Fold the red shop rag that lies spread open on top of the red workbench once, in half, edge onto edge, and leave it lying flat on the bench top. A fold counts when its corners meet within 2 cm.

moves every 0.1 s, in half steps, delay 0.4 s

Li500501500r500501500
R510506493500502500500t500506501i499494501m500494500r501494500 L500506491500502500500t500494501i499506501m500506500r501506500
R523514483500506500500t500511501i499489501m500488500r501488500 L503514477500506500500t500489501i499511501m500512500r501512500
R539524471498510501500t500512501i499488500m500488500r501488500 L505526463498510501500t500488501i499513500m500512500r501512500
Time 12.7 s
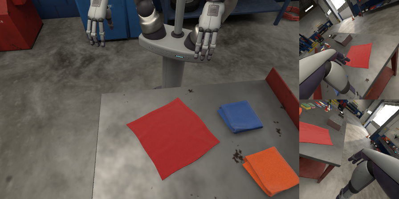C552 R454617429500600501474501403105t516488636i528615637m506616638r482616634 L550614401501600501525499597105t517512636i528385637m505384638r482384634

R553530462498512501500t500512500i499490500m500488500r501489500 L506532451498512501500t500488500i499511500m500512500r501512500
R569536453498514501500t500511500i499490500m500488500r501489500 L507538438498514501500t500489500i499510500m500512500r501512500
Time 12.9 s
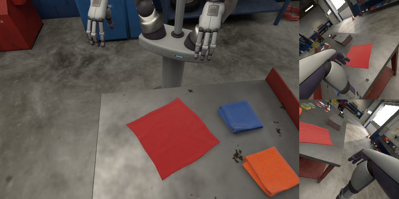C552 R454617429500600501474501403105t516488636i528615637m505616638r482616634 L550614401501600501525499597105t517512636i528385637m506384638r482384634

R577540447498516501500t500511500i499489500m500488500r501489500 L507542429496516502500t500489500i499512500m500512500r501512500
R582540443498518501500t500511500i499490500m500488500r501489500 L509544423496518502500t500489500i499511500m500512500r501512500
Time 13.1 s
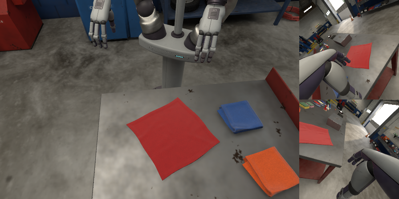C552 R457619427500600501471500404093t517496637i528606639m506607638r483607634 L550616398501600501528499596093t517504637i528394638m506393638r483393634

R580538444498518501500t500510500i499490500m500488500r501488500 L507542424496518502500t500490500i499511500m500512500r501512500
R582538443497518499500t500509500i499489500m500488500r501488500 L509540423496518502500t500491500i499511500m500512500r501511500
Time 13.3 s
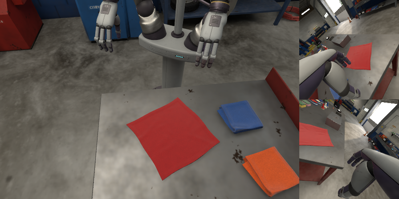C552 R463622422499600500467500406080t517503637i527600638m506600638r484601634 L551620392500600501533499595079t517496637i527401638m505400638r484400634

R582538443497518499500t500509500i499490500m500495500r500495500 L509540423496518502500t500491500i499506500m500505500r500505500
R582538443498518501500t500503500m500496500r500495500 L508540422497518499500t500501500r500504500
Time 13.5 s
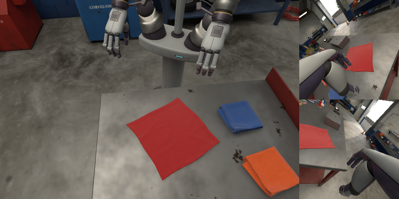C552 R472627416498600500461499408065t517510637i526593638m506592638r484593634 L552625384500600500539500592065t517490637i526409638m505408638r485408634

R582536443496518502500t500503500 L508540422497518499500t500491498i499508498m500504499
R583538442496518502500t500502499i500497499 L509542423496520502500t500498500i500502500m500502500
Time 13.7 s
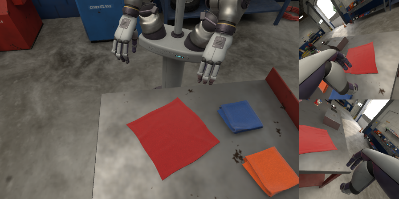C552 R481631410498600499455498411052t517517637i526587638m505584638r485586634 L552629376499600499545501589051t517483637i525415638m505416638r485416634

R582538443498518501500t501511498i499493498m500496499 L509542423496520502500t500493499i500504499m500502499
R582542443498518501500t500502500i500499500m500499500 L509546423496518502500t501483496i499508498m500506498
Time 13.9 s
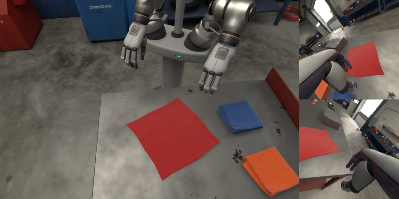C552 R489635404498600498449498414042t517522637i525580638m506580638r485582634 L553634368498600498551502586042t517478637i525420638m506420638r486419634

R581544445498518501500i500502501m500501500 L508546426498518501500t500501500i500498500m500500501
R579546446498518501500 L508550430497518499500m500498501
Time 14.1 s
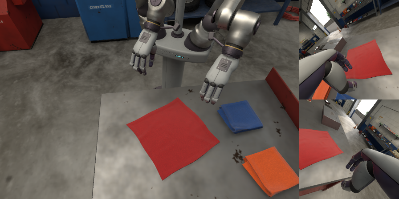C552 R498639398497600497443496418039t517522637i525578638m505579638r486579634 L554638359498600498557503582037t517476636i525424637m506421638r486421634

R574552446496518502500i500502500m500501500 L507556433496518500500t499509502
R565556455496516502500 L505556445496516502500
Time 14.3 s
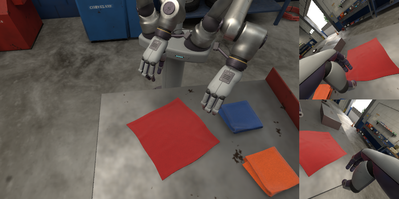C552 R507643391497600497437496422031t517528636i525574637m506577638r486579634 L555643351497600497563504578033t517473636i525425637m506422637r486421634

R552556465498514501500 L505554458498514501500
R533548476498512501500 L504546474498512501500
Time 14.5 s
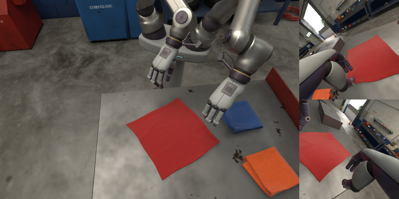C552 R514647387496600497433495426033t517527637i525576638m506577638r486579634 L556647345496600497567505574023t517466635i524428636m506425637r486421634

R517542485498508501500 L502540486498510501500
R506526495 L500522496
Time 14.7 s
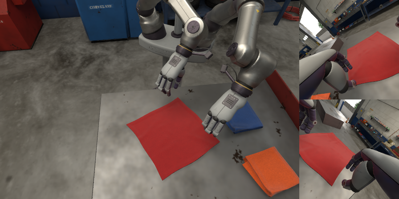C552 R524654380495600496427494432036t517525637i525578638m505578638r486579634 L557654336496600496573506568036t516475636i525422638m505422638r486421634

L500510500
R500504500 L500502500
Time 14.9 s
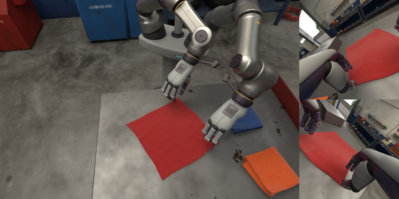C552 R527658377495600496424494435036t517525637i525578638m506578638r486579634 L557659333495600496575506565037t516475637i525422638m505421638r486421634

R500500500500502500500
hold
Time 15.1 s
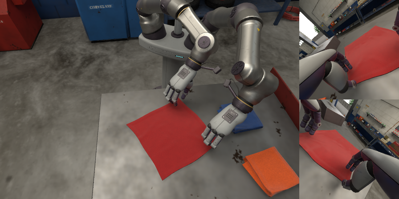C552 R530663375494600496422493438036t517525637i525578638m506578638r486579634 L557664331495600496578507562037t516475637i525422638m505421638r486421634

R500500500
hold
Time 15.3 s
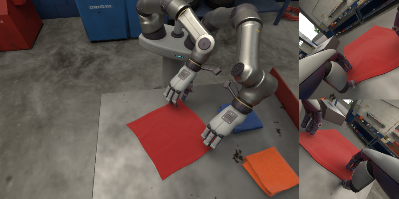C552 R530664375494600496422493438036t517525637i525578638m506578638r486579634 L557664331495600496578507562037t516475637i525422638m506421638r486421634

R497502499 L501506502
R496506500 L499514503
